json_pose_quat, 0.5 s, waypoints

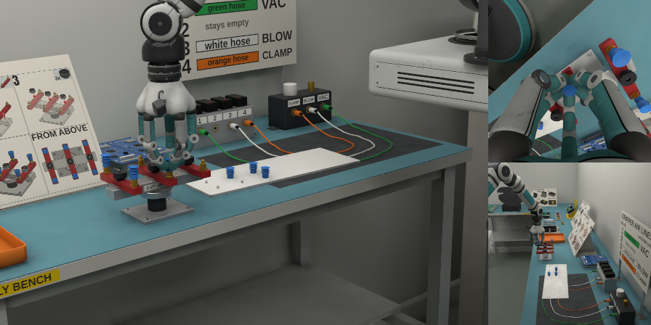R 432 451 995, -1 2 -100, 99 -12 -1, 12, tips 0 -14 147, 13 -4 146, 8 12 146, -9 11 146, -14 -4 146. Camera -722 1301 1399, 72 -64 -28, -67 -74 -3
{"arm": {"position": [0.432, 0.451, 0.995], "rotation": [0.010, -0.749, -0.662, -0.002], "gripper": 0.012, "thumb": [0.000, -0.014, 0.147], "index": [0.013, -0.004, 0.146], "middle": [0.008, 0.012, 0.146], "ring": [-0.009, 0.011, 0.146], "little": [-0.014, -0.004, 0.146]}}

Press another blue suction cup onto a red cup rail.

{"arm": {"position": [0.432, 0.450, 0.997], "gripper": 0.010}}
